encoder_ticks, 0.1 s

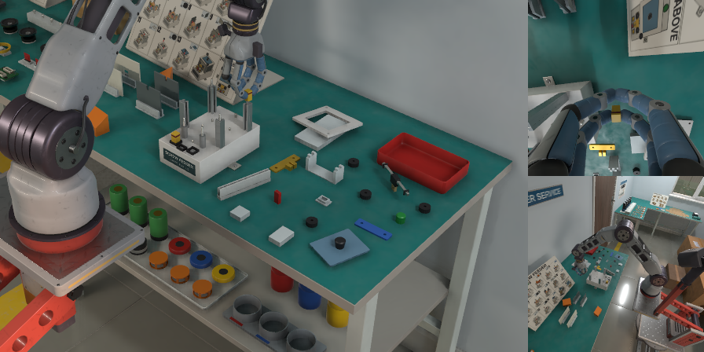R joints -7 42 91 0 48 13, 904 71 89, -3 0 -100, 99 -12 -3, 0, tips 18 -6 144, 18 5 143, -18 12 146, -18 -12 146. Torso joints 355. Base. Camera -389 -1053 1100, 62 51 -59, 64 -76 2
1973,2531,3086,2053,2596,2197,0,18,-6,144,18,5,143,-18,12,146,-18,-12,146,355,0,0,2048

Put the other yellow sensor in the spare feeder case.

1978,2479,3089,2052,2645,2172,0,18,4,139,18,-8,136,-18,-11,135,-18,12,135,355,0,0,2048
